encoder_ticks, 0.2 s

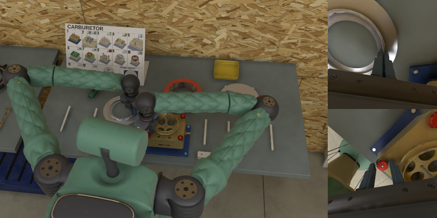R joints 88 31 -78 140 97 -98 -135, 432 -14 116, 0 0 -100, 90 -43 0, 32. L joints 97 43 -101 124 -90 82 -116, 617 106 17, 0 0 -100, -27 -96 0, 3. Torso joints 528. Base. Camera -575 -334 1512, 63 15 -76, 21 -98 -2
3051,2406,1164,3644,3156,929,510,32,3148,2541,901,3460,1022,2980,733,3,528,0,0,2048

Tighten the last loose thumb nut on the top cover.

3051,2406,1164,3644,3156,930,510,0,3148,2541,901,3459,1023,2980,733,0,528,0,0,2048
